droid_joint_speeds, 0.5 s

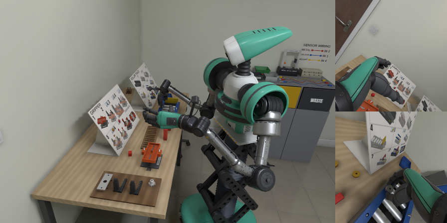R joints -3 13 35 120 -20 -105 56, 282 -542 924, -1 1 -100, -12 -99 -1, 20, tips 14 31 124, 24 66 125, 5 65 124, -10 43 56, -22 42 51. L joints 16 31 -3 129 69 -50 68, 460 78 1226, 9 -99 -10, -100 -9 -2, 96, tips 15 12 123, 21 -106 124, 4 -106 125, -13 -107 122, -28 -104 102. Torso joints 332. Base. Camera 683 946 1686, -26 -85 -47, -96 28 3

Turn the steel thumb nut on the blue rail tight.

[-0.61, 0.20, 0.47, 0.08, 1.58, 0.82, -1.55, 0.65, 0.000, -0.017, 0.000, 0.000, 0.011, 0.000, 0.001, 0.012, 0.001, 0.000, -0.006, 0.010, -0.001, -0.003, 0.006, 0.00, 0.00, 0.00, 0.00, 0.00, 0.00, 0.00, 0.00, 0.000, 0.000, 0.000, 0.000, 0.000, 0.000, 0.000, 0.000, 0.000, 0.000, 0.000, 0.000, 0.000, 0.000, 0.000, 0.001, 0.000, 0.000, 0.000]
